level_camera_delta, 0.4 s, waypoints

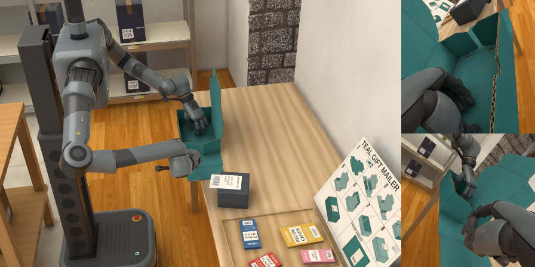R -72 1164 1426, 10 93 35, 23 -36 90, 0, tips 35 77 94, 30 110 121, 6 41 65, -13 37 59. L -62 1202 1736, 0 100 1, -68 0 74, 28, tips 16 -24 123, 26 -69 124, 6 -69 124, -15 -70 121. Base. Camera 2021, -2 57 82, 100 3 0

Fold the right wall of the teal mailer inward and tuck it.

R489536455529518491500i500500500m500500500r500500500 L497516503501500502496t501496500i500501500m500500500r500500500 B500500500
